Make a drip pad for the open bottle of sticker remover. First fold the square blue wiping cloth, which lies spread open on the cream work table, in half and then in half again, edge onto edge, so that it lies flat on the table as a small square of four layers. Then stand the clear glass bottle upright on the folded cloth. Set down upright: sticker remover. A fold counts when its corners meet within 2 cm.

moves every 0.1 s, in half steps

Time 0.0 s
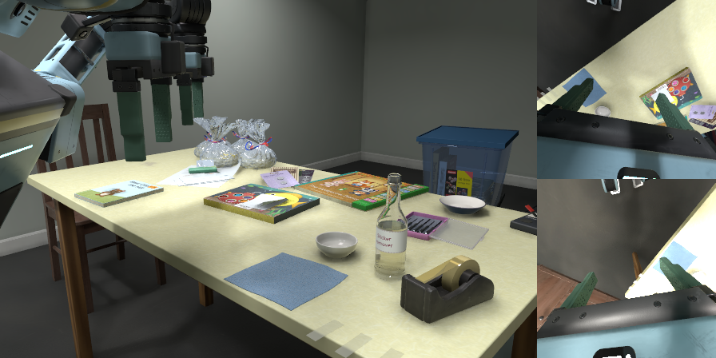C514 R466524386500600501502499600110e447487313 L463529480500600500502500600110e406474532

hold
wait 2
L502500502498498498500
L502498504496496496500
L502498506494496496500
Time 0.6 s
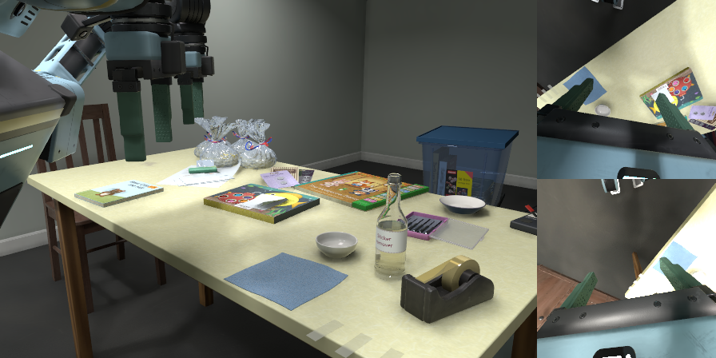C514 R466524386500600501501499600110e447487313 L464529480501600498500502600110e405474533

L502498506492494496500
L504498508490492494500
L504498508488492492500
L506498510486490490500
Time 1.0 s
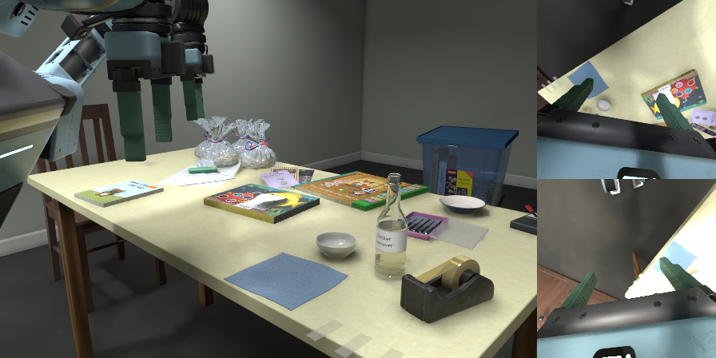C514 R466524386500600501501499600110e447487313 L465528482507599490495510599110e402478537

L506496510484490490500
L506496510484488490500
L508496510482488490500
L508496510480488489500
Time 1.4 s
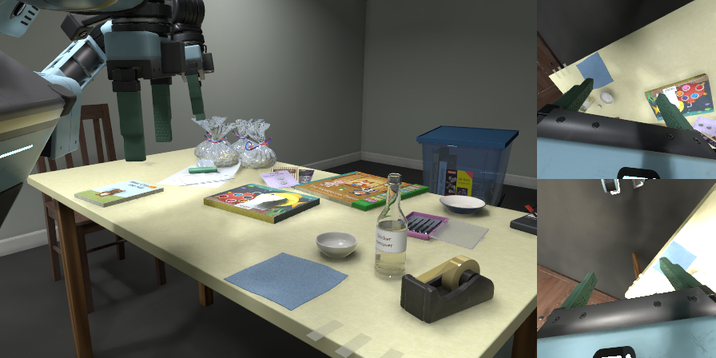C514 R466524386500600501501499600110e447487313 L466527484515596478487524596110e398486542

L508496512478486489500
L510496510476484489500
L510496508474486489500
L512494508472486489500
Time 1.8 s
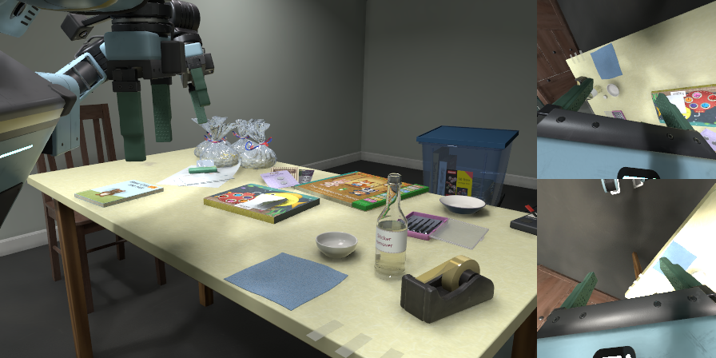C514 R466524386500600501501499600110e447487313 L468526486527589463480543588110e394498549

L512494508470484489500
L512494508468484489500
L514496508466484489500
L516498506464484491500
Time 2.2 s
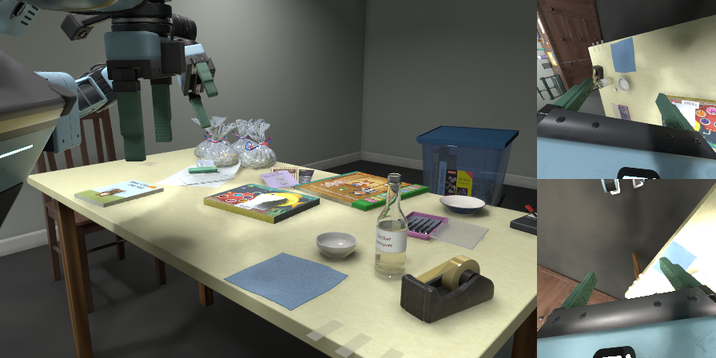C514 R466524386500600501501499600110e447487313 L471525488539575446475565572110e391515553

L520502505462484495500
L524508503462484501500e504590500
L528516501460484505500e518598492
L536524491458488509500e532600483
